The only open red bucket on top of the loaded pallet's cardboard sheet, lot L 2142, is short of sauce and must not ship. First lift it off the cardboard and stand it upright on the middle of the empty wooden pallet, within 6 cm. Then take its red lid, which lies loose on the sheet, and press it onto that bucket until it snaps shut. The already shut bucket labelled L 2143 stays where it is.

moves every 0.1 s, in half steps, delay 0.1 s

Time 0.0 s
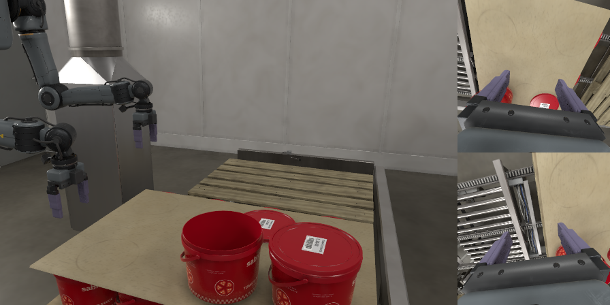C516 R379608492500600500535500594094e290539488 L413588594500600500535500594094e324541605

hold
R503488496499500496500 L499492485499500496500
R506468491496500489494 L499480465496500489494
R510450482493500482500 L498470440493500482500
R515436478491500476490 L497462422491500476490
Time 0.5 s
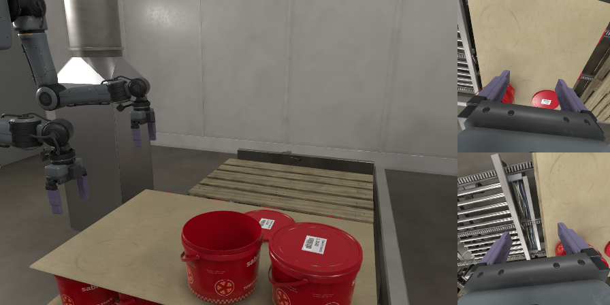C516 R380602490508600497535500594094e286540486 L413584586508600497535500594094e321541604

R517426477489500473500 L497456416489500473500
R515424478489500473486 L497454414489500473497
R517424477489500473500 L499454414489500473500
R517424477491500474497 L499452416489500473496
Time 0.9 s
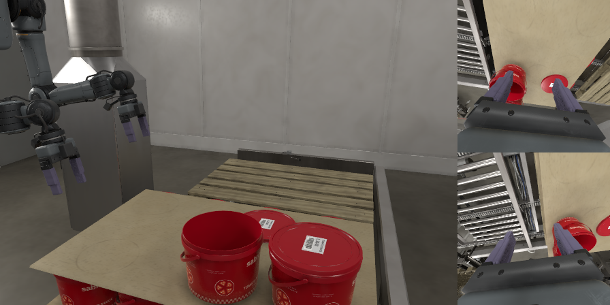C516 R383587485526596490535500594080e280540480 L413575570526596491535500594081e316542604

R517424479491500474500 L499452416489500473500
R517424479489500473496 L499452414489500473496
R517422477489500473500 L499450414489502471500
R517422477491500472500 L498450412489502471500
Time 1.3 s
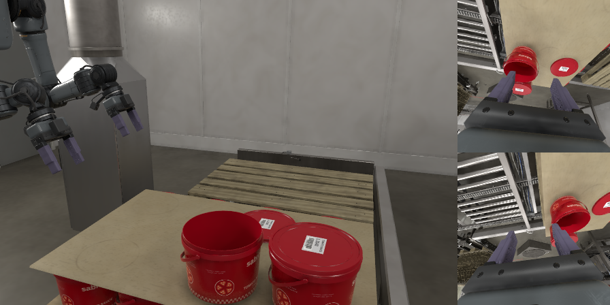C516 R387570480545587482535501594073e276539468 L412564550545587483535500594073e318541611

R514432480493500476500 L497456424490500478500
R511444484492500480500 L498464438491500482500
R508464489495500487500 L500478461495500487500
R503486495499500496503 L499492485497502495503
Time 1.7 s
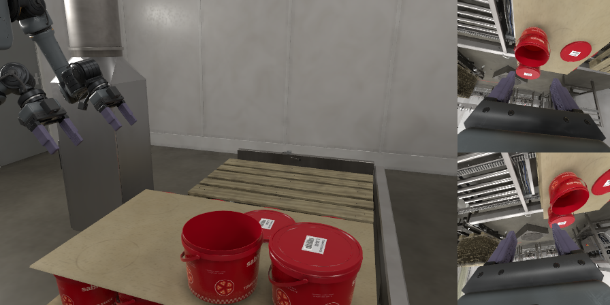C516 R390555476559577477535500594073e276533453 L412555535560577478535500594073e336536622

hold
hold
hold
R500500500500500500495 L500500500500500500495
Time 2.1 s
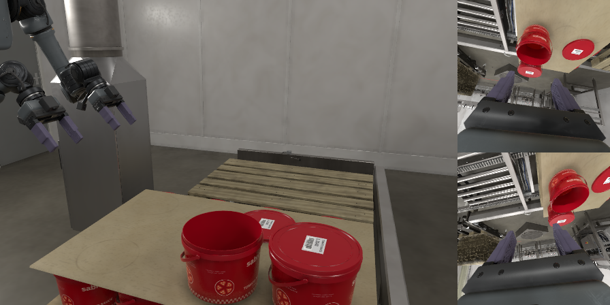C516 R390555476560577477535500594076e277533452 L412555534560577477535500594076e337536622

hold
hold
R500500500500500500504 L502500500500500500505
R500500500500500500514 B503501500
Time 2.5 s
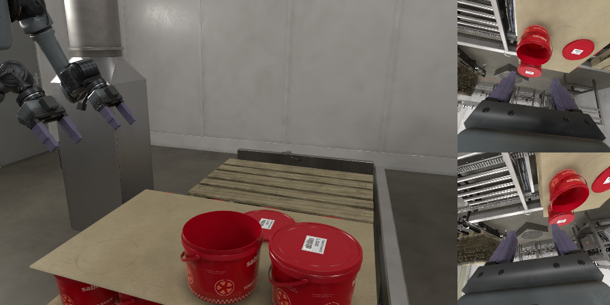C516 R390555476560577477535500594070e276533452 L412555534560577477535500594071e337536622

B511505500
B522510500
B533515501
R504498501500500500485 B541519501
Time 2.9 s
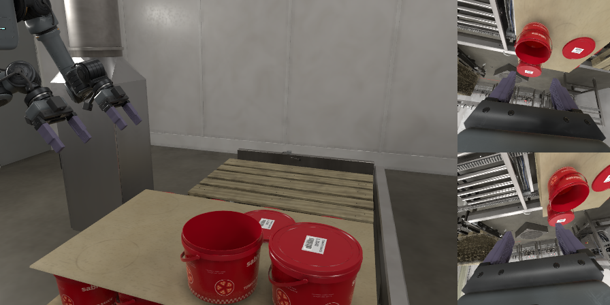C516 R399555477560577478535500594085e286532452 L421555535560577477535501594071e347536623

B548522501
R502500500 B553524501
B557525501
B557525501
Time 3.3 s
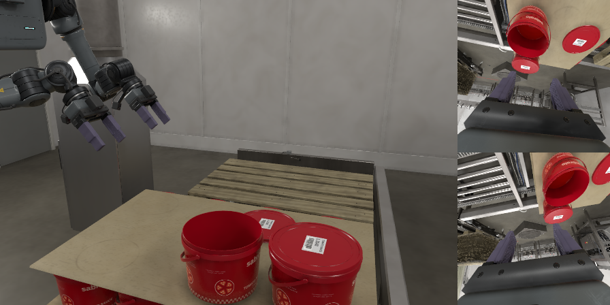C516 R425555479560577478535500594070e312533454 L447555537560577477535500594071e372536625

B555525501
L498500500 B552524500
B547521500
B540518501
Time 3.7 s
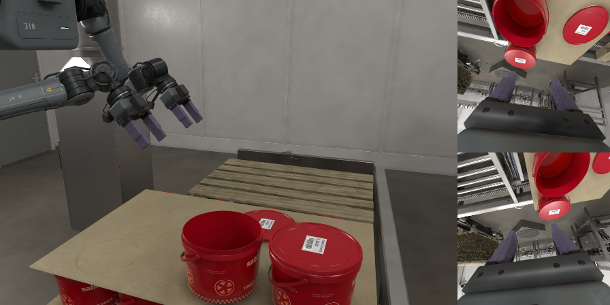C516 R449555481560577478535500594070e332533456 L470555539560577477535500594071e392536626

B531514501
B521510500
B510505500
hold
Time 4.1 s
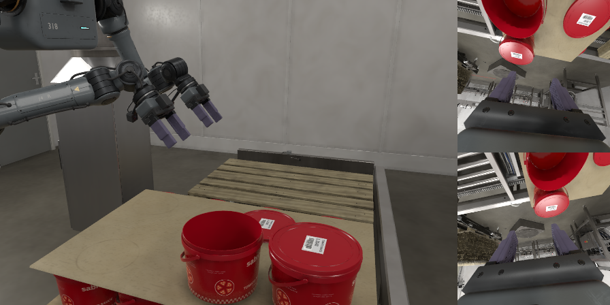C516 R463554482560577478535500594070e349533457 L484554540560577477535500594071e408536627

hold
hold
hold
hold
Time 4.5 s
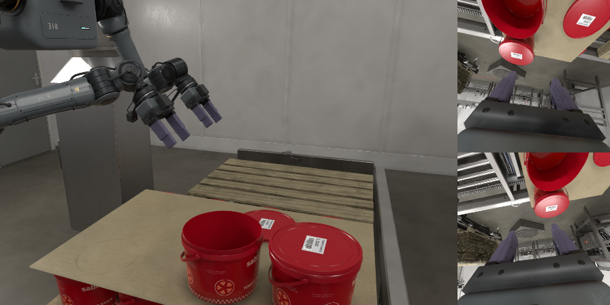C516 R462555482560577478535500594070e349533457 L484555540560577477535501594071e409536628

hold
R500502500 L500502500
R500510500e500510500 L500510500e500510500
R500522500e500522500 L500522500e500522500
R500532500e500534500 L500532500e500532500
R500538500e500538500 L500538500e500538500
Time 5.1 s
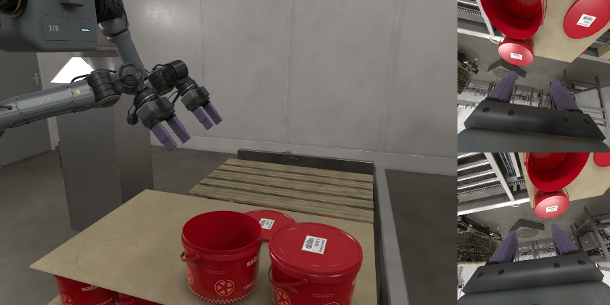C516 R462558482560577478535500594070e349537457 L484558540560577477535500594071e409540628

R500546500e498540498 L500546500e496542499
R500550500e499538496 L500552500e494542499
R500546500e498538498 L500546500e498540502
R500540500e500540500 L500540500e500540500
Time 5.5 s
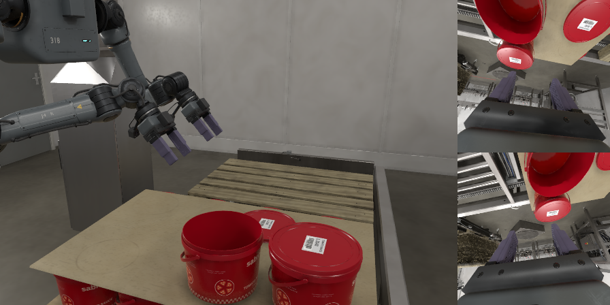C516 R462568482560577478535500594070e349543456 L484567540560577478535500594071e408547627

R500538500e500540500 L500538500e500540500
R500536500e500540500 L500538500e502540500
R500538500e500540500 L500538500e502540500
R500542500e500542500 L500540500e500540500
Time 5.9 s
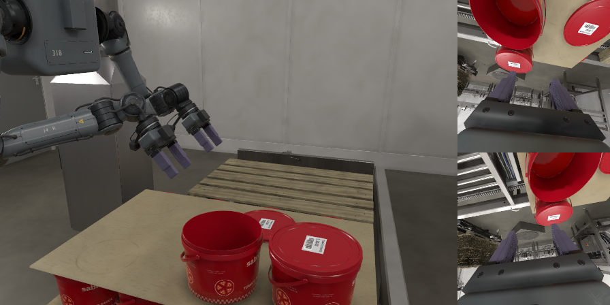C516 R462577482560577478535500594070e349555456 L484577540560577477534501594071e408558628

R500540500e500542502 L500538500e500540500
R500538500e500540500 L500540500e500540500
R500540500e500540500 L500542500e500540500
R500542498e500540500 L500542500e498540500
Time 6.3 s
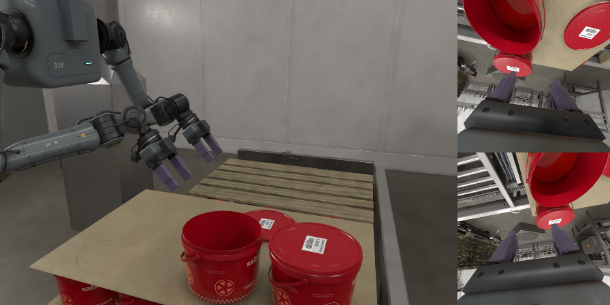C516 R462587482560577478535500594070e349564456 L484587540560577478535500594071e408567627

R500538500e500540500 L500536500e500540500
R500538500e500540500 L500540500e500540500
R500538500e500540500 L500540500e500540500
R500540500e500540500 L500540500e500540500
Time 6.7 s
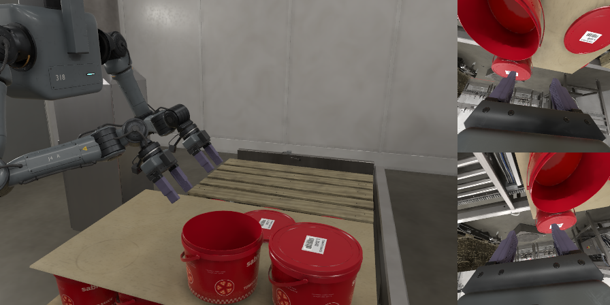C516 R463594482560577478535500594070e349570456 L484594540560577477535501594071e408574627

R500538500e500540500 L500536500e502540500
R500538500e500540500 L500538500e502540500
R500540500e500540502 L500540500e500540500
R500534500e500540502 L500534500e502538500
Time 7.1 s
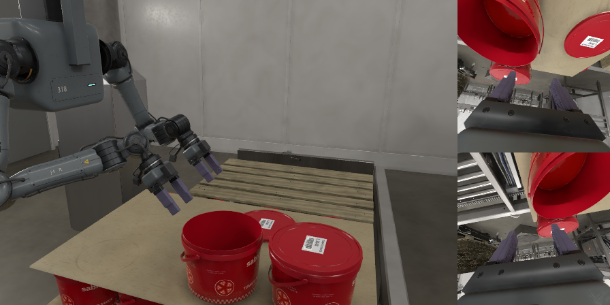C516 R462604482560577478535500594070e349582456 L484604540560577477535501594071e408585627

R500526500e501540504 L500526500e506536501
R500514500e502524502 L500514500e504522501
hold
hold
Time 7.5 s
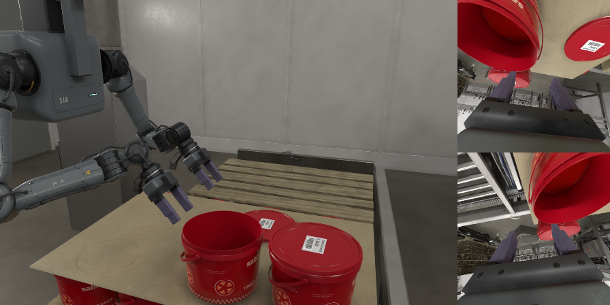C516 R462609482560577478535500594070e349587457 L484609540560577477535501594071e409590628

hold
L500502500
hold
R504506499500500500497 L504506499500500500496
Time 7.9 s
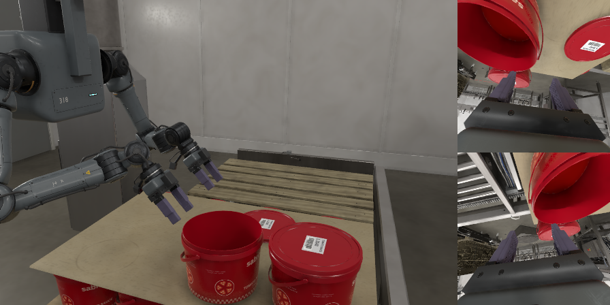C516 R462609482560577478535500594070e349587457 L484609540560577478535500594071e409590627

R517520495 L517518495
R531534490500500500490 L531534490500500500490
R544546486 L544548486
R550558486 L550556486500500500485
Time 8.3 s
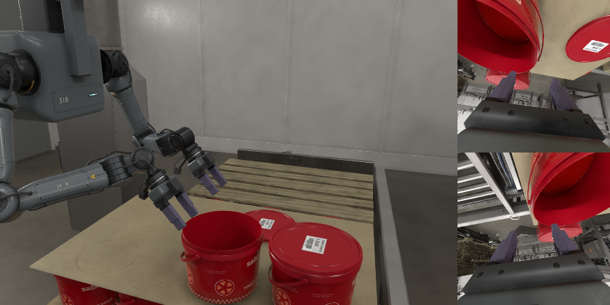C516 R467615480560577478535500594063e351587458 L489615539560577478535500594070e406592623

R550562486500498500496 L548562485
R544562486500498500495 L544564486
R533558490 L535558491
R524550493 L524548493
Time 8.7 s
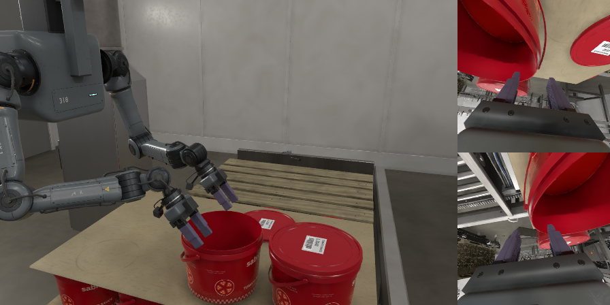C516 R478628477560577478534500594055e358588462 L499629536560577478535500594056e404593613

R515540495 L515538495
R509526496 L509528498500500500503
R502512498 L504512499
R500504500
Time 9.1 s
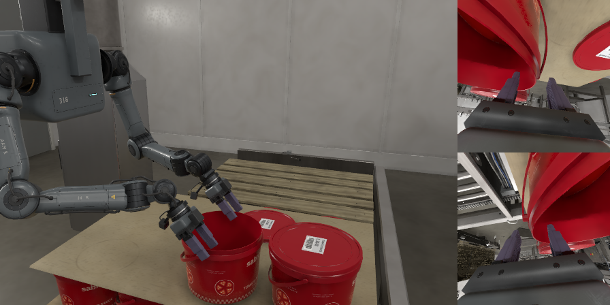C516 R481636476560577478534500594055e361588463 L502636535560577478534500594056e405593610

hold
L500500500500500500496
hold
hold
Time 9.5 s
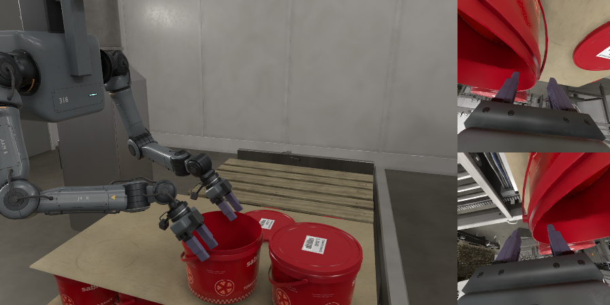C516 R481636476560577478534500594055e361588463 L502636535560577478534500594059e405593610

hold
R500500500500500500460 L500500500500500500460
R500500500500500500460 L500500500500500500460
R500500500500500500460 L500500500500500500460
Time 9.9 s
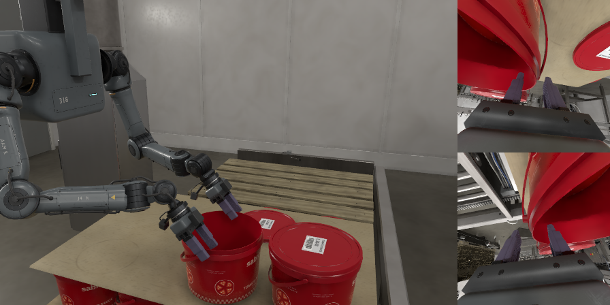C516 R481636476560577478534500594055e361588463 L502636535560577478534500594034e405593610

hold
hold
R500500500500500500460
hold
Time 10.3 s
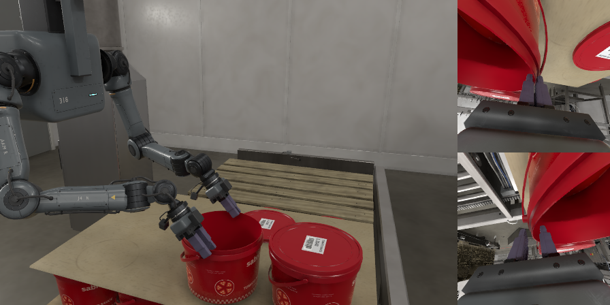C516 R481636476560577478534500594020e361588463 L502636535560577478534501594008e405593610

hold
L500500500
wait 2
R500492500 L500492500
R500482500 L500482500
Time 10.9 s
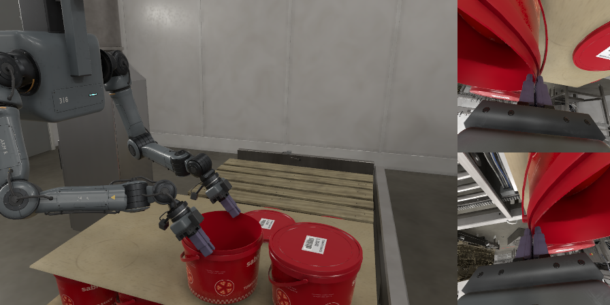C516 R481636476560577479534500594008e361588464 L502636535560577478534501594008e405593610

R500464500 L500464500500500498500
R502450498 L500450500
R496438501 L493440503
R487436505 L485438505
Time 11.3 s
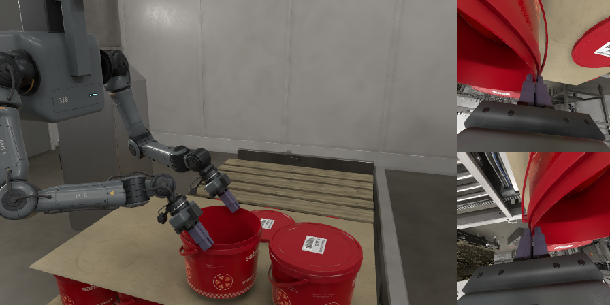C516 R480628477560578479533500594008e360588464 L501628535560577478534501594008e406593611

R485448505 L483450505
R487464503 L487466503
R496480501 L494482501
L498492500
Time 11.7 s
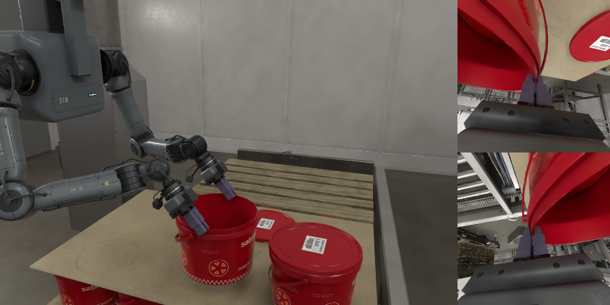C516 R477619478560577479534500594008e358588463 L498619536560577478534500594008e406593614

R502496498
hold
hold
B501502501
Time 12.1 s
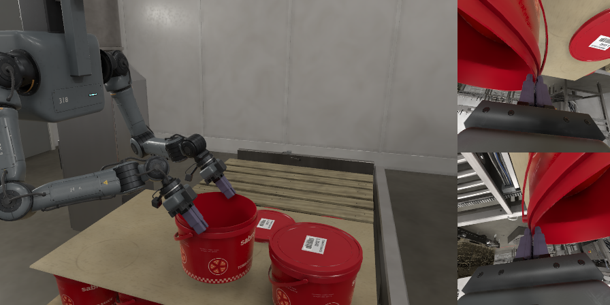C516 R476619478560577479534500594008e358588463 L498619536560577478533500594008e406593614

B503505502
L502496500500502500500 B505509503
L504496503 B507513505
B510517507
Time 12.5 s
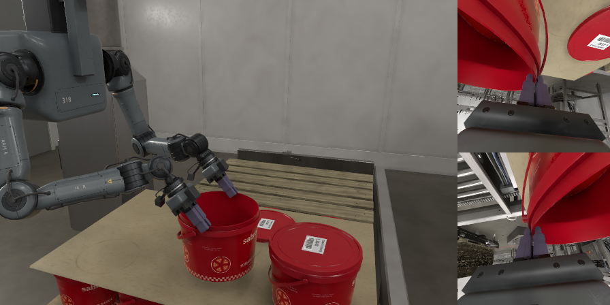C516 R480619482560577479533500595008e362588466 L501619540560577479533501595008e409593617

B512521508
B514524509
B516527511
B518531512
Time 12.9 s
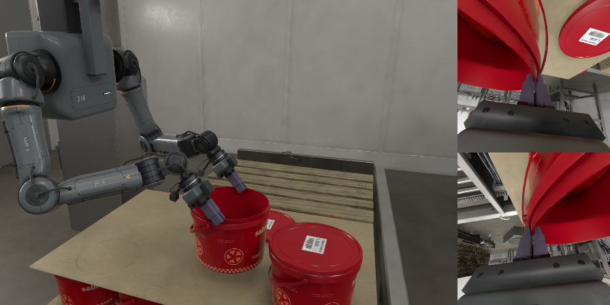C516 R492619493561577481530500595008e374588474 L511619553561577480530501595008e416593627

B520534513
B522537514
B523540515
B524544517
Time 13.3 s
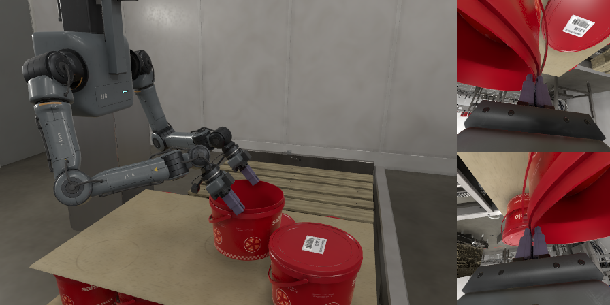C516 R509619512561577484526500597008e392588488 L526619572562577483526501597008e427593642

B520547518
B511550519
B506553519
R492500500500502500500 B506557520
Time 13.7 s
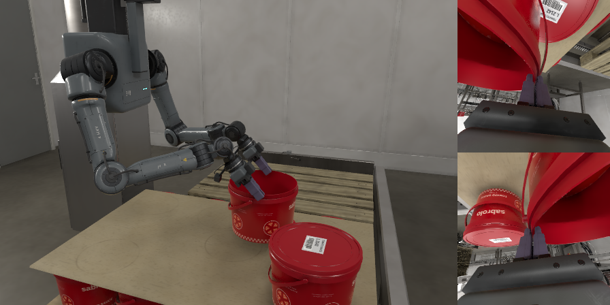C516 R524618536563577487521500598008e406588502 L537618596563577486521501598008e434593658

B508559521
B510561522
R506494499 B512562523
B513564523
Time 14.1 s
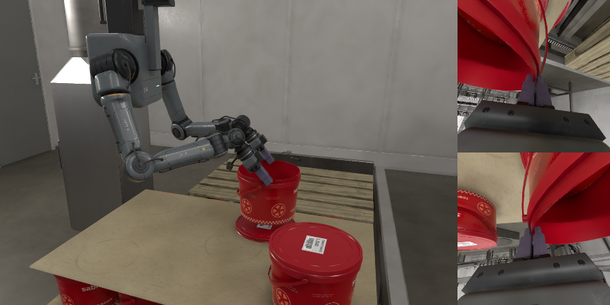C516 R538619575563577492513500599008e425588536 L547619637563577491513501599008e440593694

B515565523
R502496500 B517567524
B518568524
B519568524
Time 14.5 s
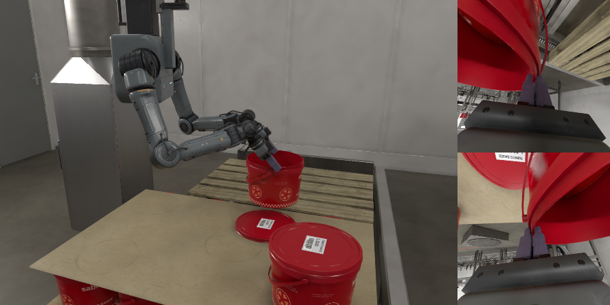C516 R550619610563577496507500600008e438588559 L555619672564577495507501600008e445593717

B520568524
B522568524
B523568524
B525567525
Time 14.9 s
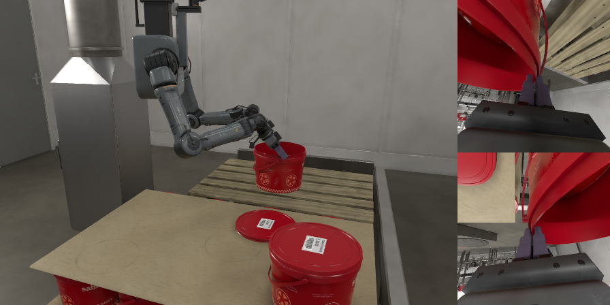C516 R564619650563577500499500600008e456588592 L564619713564577500499501600008e450593750

B526566524
B526565524
B527563523
B528561522
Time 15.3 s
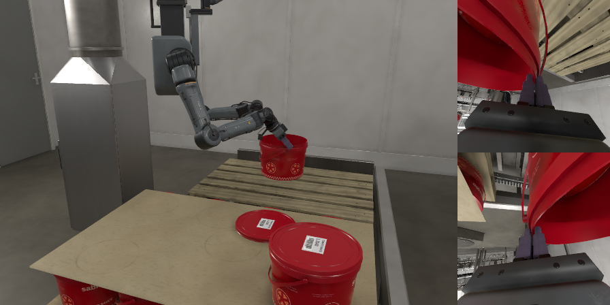C516 R579619696563577506491500600008e477588633 L573619758564577505491501600008e457593790

B528560522
B528558522
B529555521
B528552519
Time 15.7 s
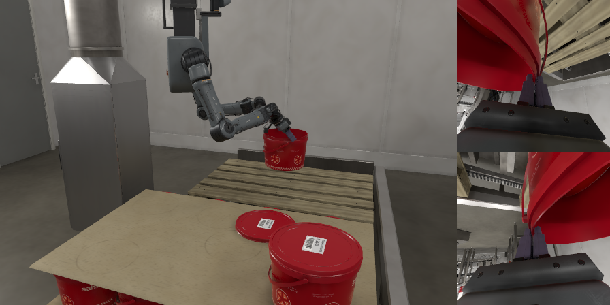C516 R590619734563577510484500599008e493588663 L580619795563577510484501599008e462593818

B527549518
B527546518
B526544517
B524541516
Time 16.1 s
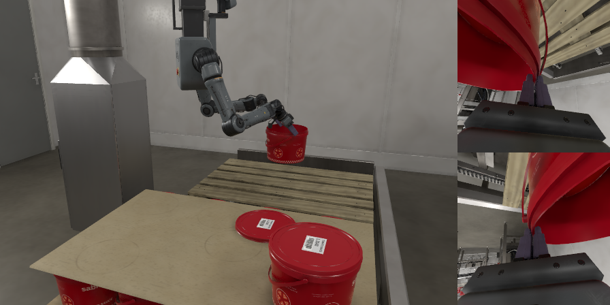C516 R598619764562577514479500598008e506588689 L586619825563577513479501598008e466593842

B521538515
B520535514
B518532512
B516528510
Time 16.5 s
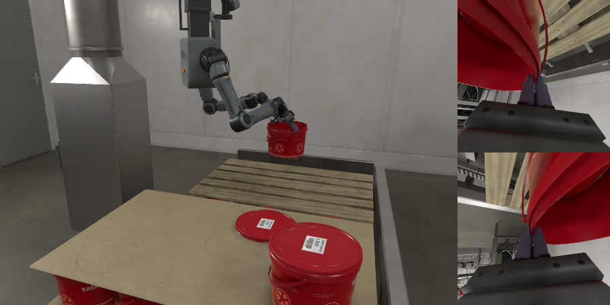C516 R604619788561577516475500597008e514588709 L588619849562577516475501597008e468593860

B514524509
B513521508
B511518507
B508514506
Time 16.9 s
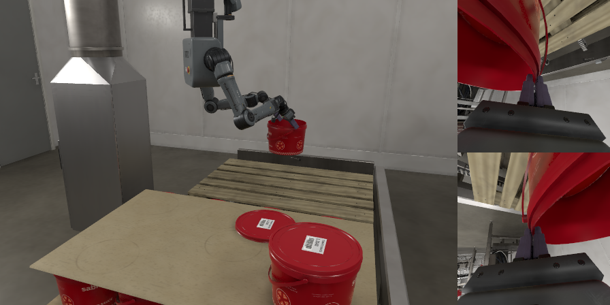C516 R606619801561577518472500596008e518588719 L589619861562577517472501596008e469593869

B506510504
B504506502
hold
hold
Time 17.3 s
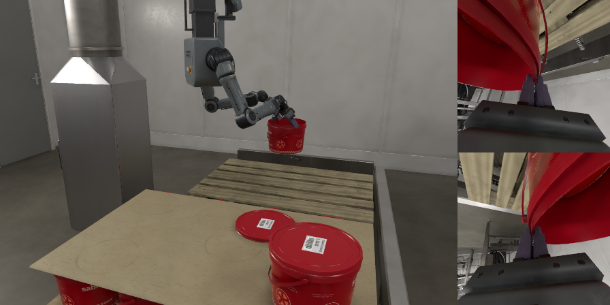C516 R607619808561577518471500596008e521588725 L590619867562577518471501596008e470593875

hold
hold
hold
R502496500500500500500
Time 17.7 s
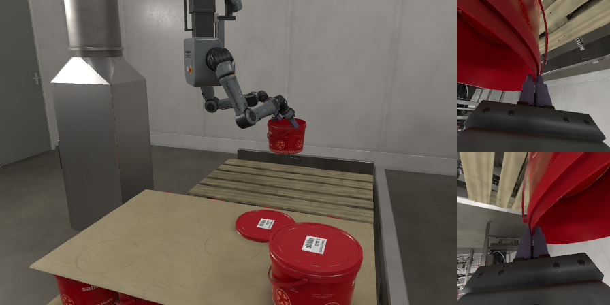C516 R607619807561577518471500596008e521588725 L590619867562577518471501596008e470593875

R500504500e500508500 L500504500e500506500
R500518500e500520498 L500518500e500520502
R500532500e502534498 L500532500e500534502
R502542500e502540498 L500542500e500542500
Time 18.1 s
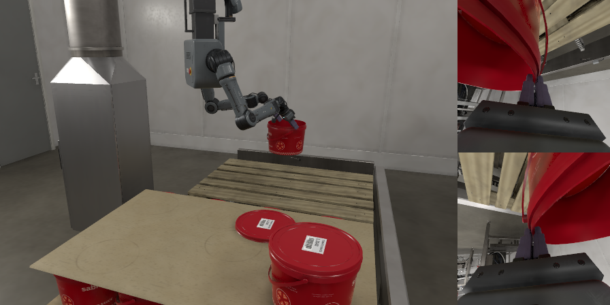C516 R607622807561577518471500596008e520590725 L590622867561577518471501596008e470595875

R502550500e503540496 L502550500e498542500
R502544500e503538496 L502544500e498540500
R502534500e502538498 L500536500e500540500
R502532500e502538500 L500534500e500540502
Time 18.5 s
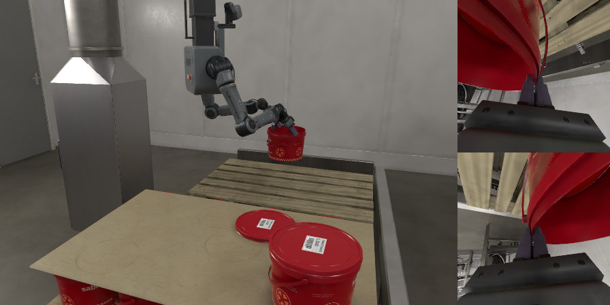C516 R607633807561577519471500596008e521600725 L590633867561577518471501596008e469604874

R502536500e502538498 L502536500e500540502
R502536500e502540498 L502536500e500540502
R502534500e502540498 L500534500e500540502
R502530500e502540500 L500532500e502540502
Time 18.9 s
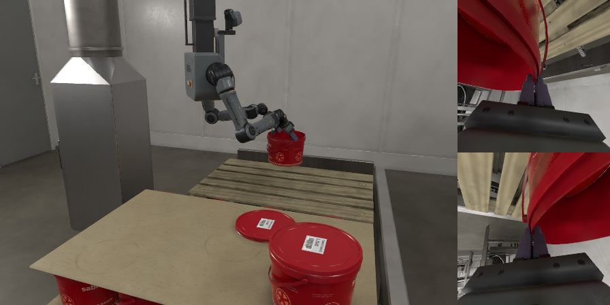C516 R607642807561577518471500596008e521609725 L590642867561577518471501596008e469613874

R502522500e502538500 L502522500e503536505
L502508500e502520502
hold
hold
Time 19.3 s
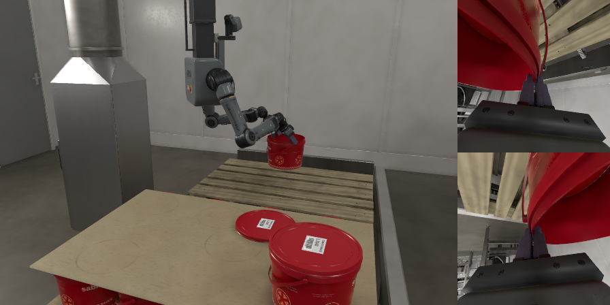C516 R607646807560577518471500596008e520616725 L590646867561577518471501596008e470621875

hold
hold
R502520509 L502518509
R507542518 L505542517
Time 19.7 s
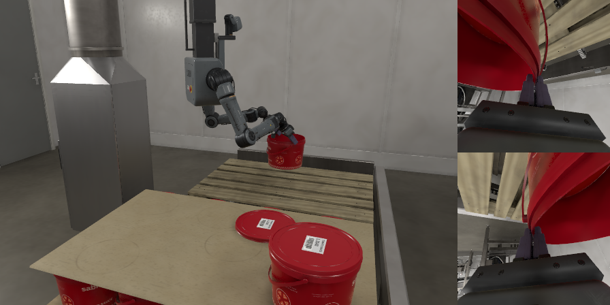C516 R607647807561577518471500596008e520616725 L590647867562577518471501596008e470620875

R509562526 L507562526
R510574533 L508574532
R509578535 L509578535
R510576533 L510580533
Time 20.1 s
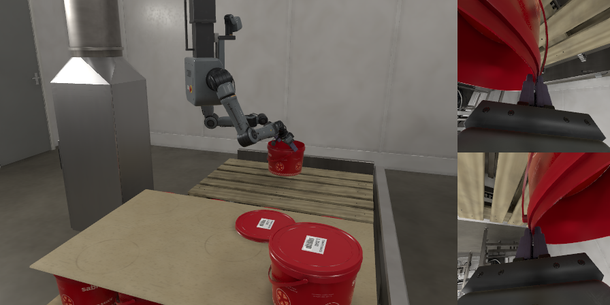C516 R609662814561577519471499596008e523615729 L592662873562577518471501596008e468621871

R508578530 L508580530
R507578526 L507578526
R504566519 L504568519
R504550511 L504552511
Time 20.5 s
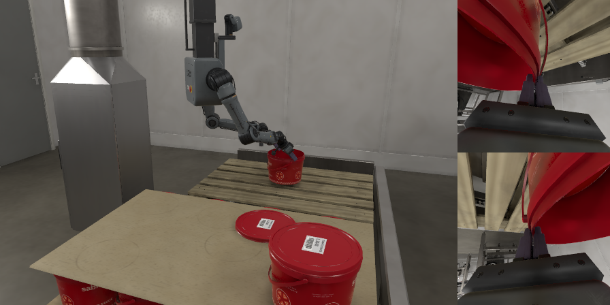C516 R611681820561577519471499596008e525615738 L593680880562577518471501596008e470621870

R503534505 L501536504
R502518500 L502520500
L502506500
R502500500 L502500500
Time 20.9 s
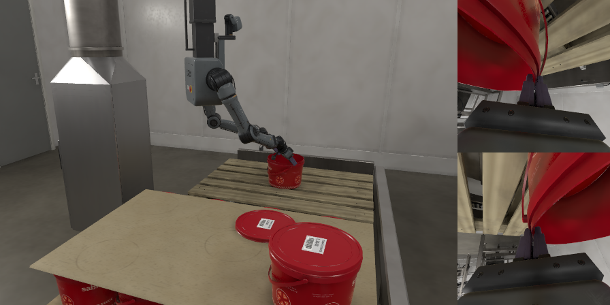C516 R611687821561577519471500596008e525615743 L593687881562577518471501596008e473621869

hold
hold
R502502500498502500535 L502502500500500500535
hold
hold
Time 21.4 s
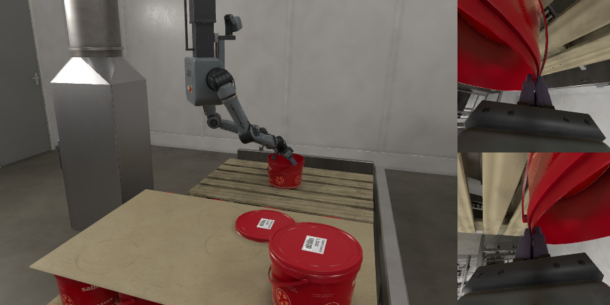C516 R611687821561577518471500596008e525615744 L594687881562577518471501596008e473621869

hold
L500500500
R498498498500500500500 L498496500
R496482497 L496482499
